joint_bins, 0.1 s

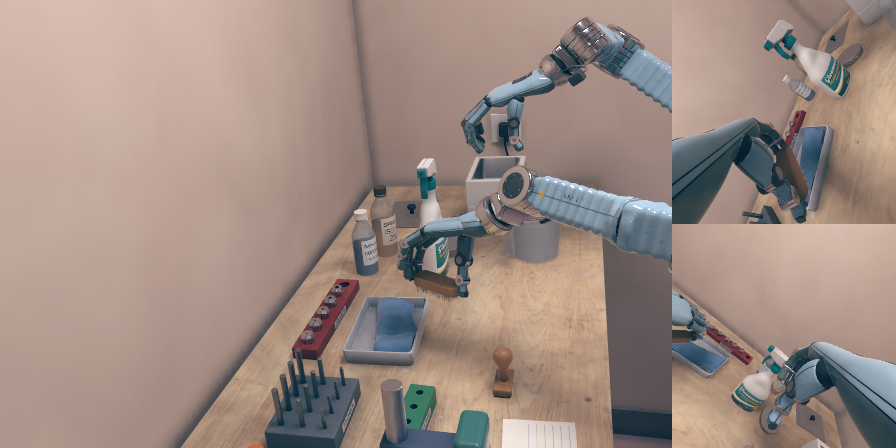R joints 122 61 -67 111 78 -92 77, 537 -42 300, 0 0 -100, 100 0 0, 58, tips 16 52 128, 25 126 127, 7 126 127, -11 127 123, -27 130 106. L joints 92 88 -74 111 73 -47 19, 618 237 142, 15 27 -95, -87 49 0, 91, tips 16 -35 130, 25 -143 128, 6 -142 128, -11 -137 122, -28 -140 106. Torso joints 310. Camera 382 1293 714, 34 -86 -38, -94 -31 -13

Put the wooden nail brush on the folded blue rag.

128 128 128 128 128 128 128 137 128 128 128 128 128 128 128 128 128 128 128 128 128 128 128 126 124 129 116 147 134 100 179 128 128 128 128 128 128 128 128 128 128 128 128 128 128 128 128
